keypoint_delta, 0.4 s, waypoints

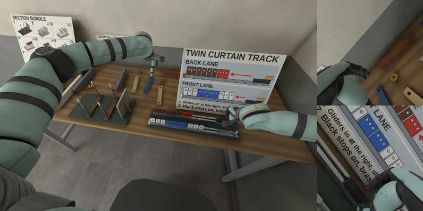R 315 506 312, 11 99 1, 14 -2 99, 26, tips 13 20 105, 18 58 106, 4 59 105. L -34 404 567, 0 100 0, -19 0 -98, 81, tips 13 11 103, 18 -89 104, 3 -89 106. Base. Head 12 46. Camera 550, -2 78 62, 100 2 0

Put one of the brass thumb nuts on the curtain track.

R513352524488505519488496528t500500500i500500500m500500500 L500500500t500499500i500500500m500500500 B500500500 E501500
